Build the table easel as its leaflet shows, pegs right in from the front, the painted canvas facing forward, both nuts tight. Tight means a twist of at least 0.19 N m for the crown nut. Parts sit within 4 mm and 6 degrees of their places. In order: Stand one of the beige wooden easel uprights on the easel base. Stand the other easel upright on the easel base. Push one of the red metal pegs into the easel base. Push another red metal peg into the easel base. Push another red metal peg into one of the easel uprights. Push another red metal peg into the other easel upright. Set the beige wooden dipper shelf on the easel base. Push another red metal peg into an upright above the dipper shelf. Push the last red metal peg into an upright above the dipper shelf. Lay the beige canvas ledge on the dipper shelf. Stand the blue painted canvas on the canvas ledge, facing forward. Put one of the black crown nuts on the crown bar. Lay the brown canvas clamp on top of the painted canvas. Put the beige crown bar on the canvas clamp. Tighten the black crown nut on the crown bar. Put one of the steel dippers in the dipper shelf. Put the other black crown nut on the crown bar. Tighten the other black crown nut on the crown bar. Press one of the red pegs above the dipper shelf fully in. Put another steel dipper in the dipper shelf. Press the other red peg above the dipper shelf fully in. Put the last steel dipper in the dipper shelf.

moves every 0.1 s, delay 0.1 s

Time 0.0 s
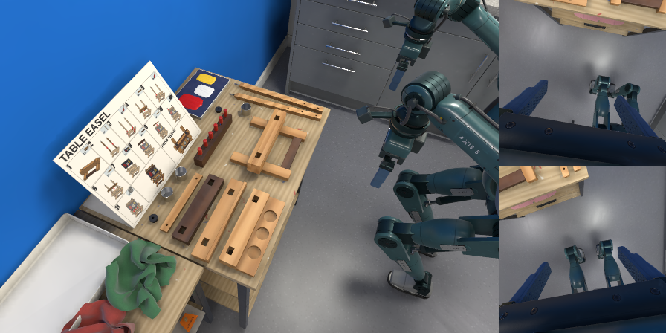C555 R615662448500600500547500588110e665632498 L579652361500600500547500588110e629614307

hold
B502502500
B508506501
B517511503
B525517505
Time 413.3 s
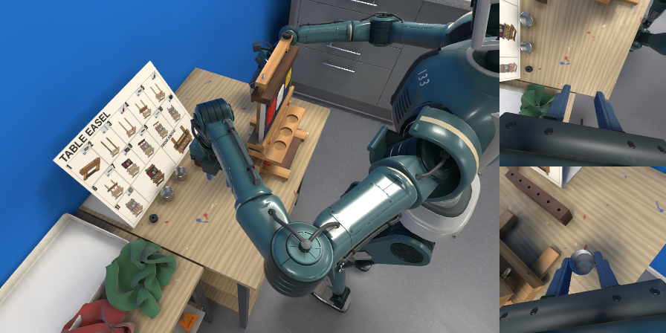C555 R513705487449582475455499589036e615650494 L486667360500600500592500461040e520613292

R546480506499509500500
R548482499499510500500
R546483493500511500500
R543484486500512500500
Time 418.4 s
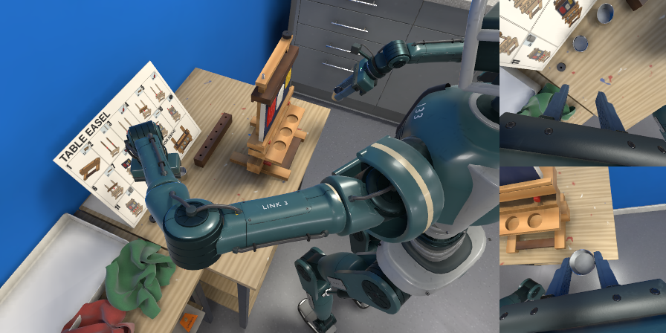C555 R578689459445582515526500597036e683642454 L447691367500600500599500514045e482616304

L485520497500487500500
L487521497500488500500
L489521499500489500500
L490521498500489500500
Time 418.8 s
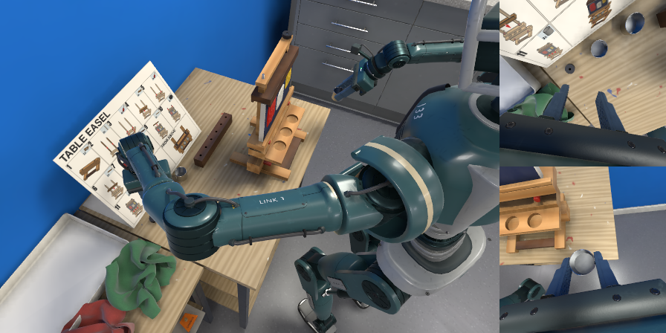C555 R578689459445582515526500597036e683643454 L440700365500600500594500533045e481619308

L490521498501490501500
L490521497501490501500
L491520498500489500500
L491519498500490500500
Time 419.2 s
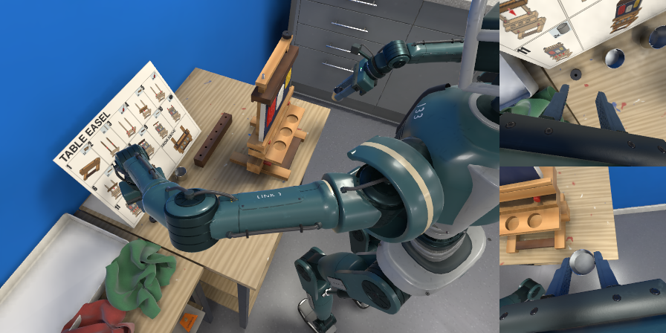C555 R578689459445582515526500597036e683643454 L436709364500600500588500548045e480623313

L492518499500491500500
L494513499500493500500
L496508500500496501500
hold
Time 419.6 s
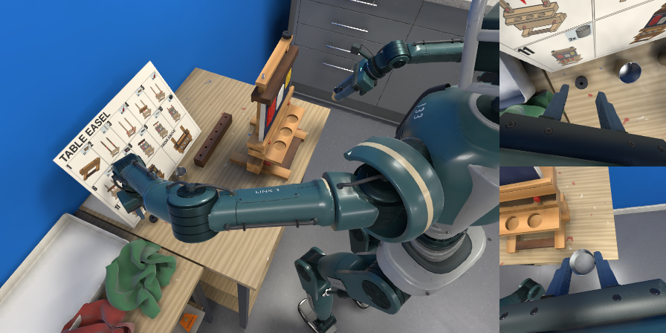C555 R578689459445582515526500597036e683643454 L432717364501600500581499559045e480627318

hold
hold
L500501500500499500500
L500502500500497499503
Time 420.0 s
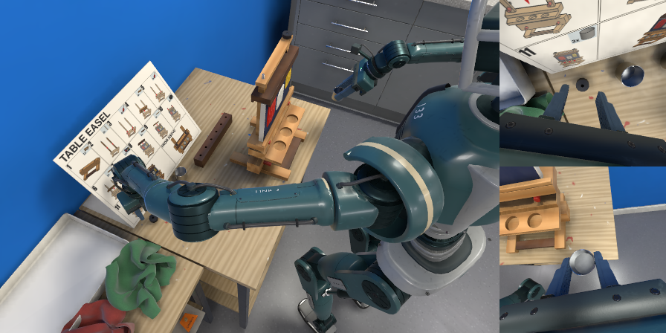C555 R578689459445582515526500597036e683643454 L432717364500600500580500560045e480627318

L500504500500495499500
L500505500500494500496
L500505500500493501500
L500506499500492500497
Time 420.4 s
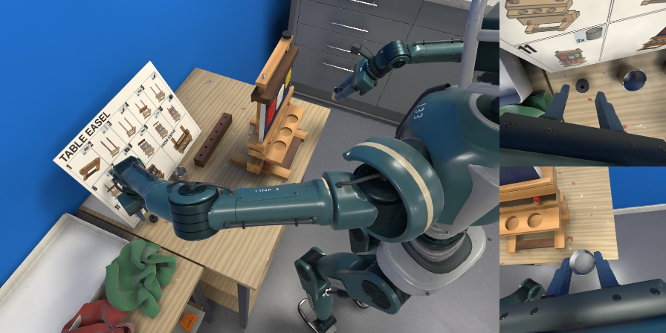C555 R578689459445582515526500597036e683643454 L432719364500600500575500566042e480628319

L500506499500492500500e499500505
L500506499500492500500
L501506500500492500500
L501506500500492500497
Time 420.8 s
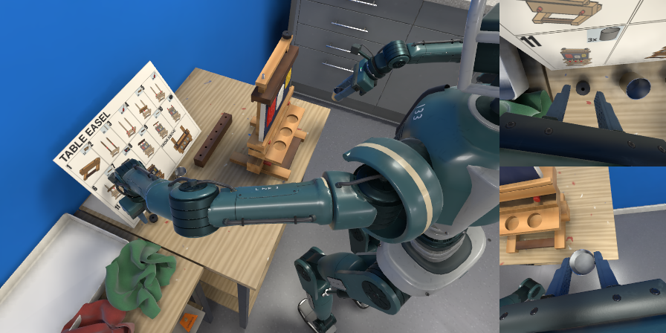C555 R578689459445582515526500597036e683643454 L432722363500600500566500575040e480628320

L500506500500492500500
L500506500500493500500
L500507500500494500500
L500508500500496500497
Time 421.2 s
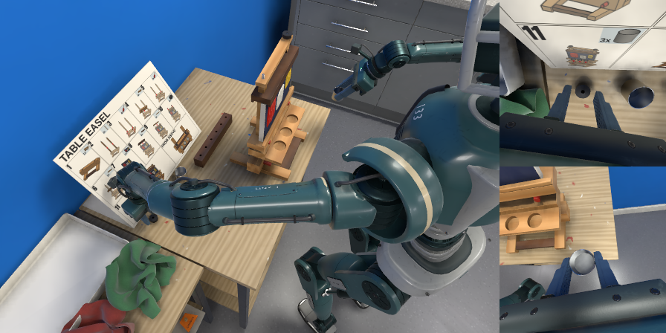C555 R578689459445582515526500597036e683643454 L432725363500600500557500582037e480630321

L500509500500498500507
L500508500
L500506500
hold
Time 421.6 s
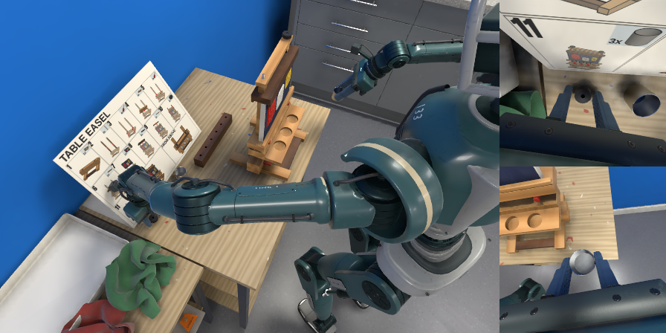C555 R578689459445582515526500597036e683643454 L432728363500600500555500584034e480632323

L500501500
hold
hold
L500500500500500500466
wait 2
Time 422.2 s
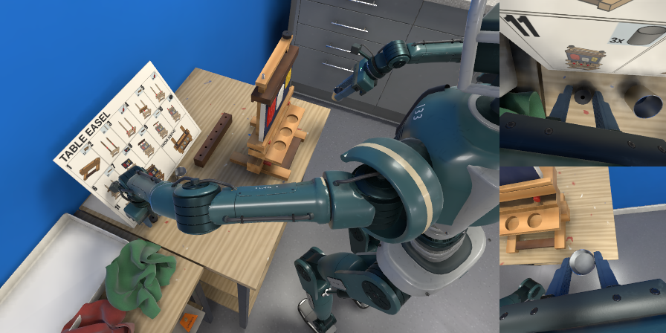C555 R578689459445582515526500597036e683643454 L432729363500600500555500584032e480632323

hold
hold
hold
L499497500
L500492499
